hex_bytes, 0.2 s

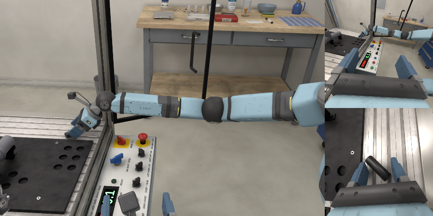R -321 649 951, -73 68 -6, -9 0 100, 58. L -36 417 371, -13 7 99, 99 5 13, 94. Camera 1473, 1 50 87, 100 -2 0

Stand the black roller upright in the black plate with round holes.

7FC801801800800800C72800800800800800800000
